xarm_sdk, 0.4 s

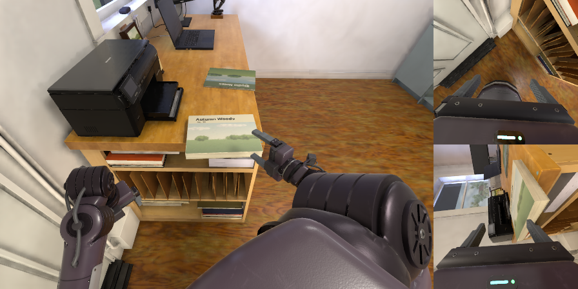R 336 -450 875, 99 -13 -12, -12 1 -99, 92. L 478 -25 789, 17 1 -98, 1 -100 -1, 110. Head -44 46. Camera 110 -57 1334, 50 -48 -72, -69 -72 0
right.set_servo_cartesian([336.4, -450.2, 874.9, -96.7, -0.2, -97.2])
right.set_gripper_position(708)
left.set_servo_cartesian([477.8, -25.4, 788.7, -179.7, -10.1, 0.3])
left.set_gripper_position(850)
head.move(-44.0, 46.1)

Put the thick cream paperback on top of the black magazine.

right.set_servo_cartesian([321.3, -443.6, 801.7, -90.5, -0.1, -97.2])
right.set_gripper_position(657)
left.set_servo_cartesian([478.3, -25.7, 788.1, -179.7, -10.1, 0.2])
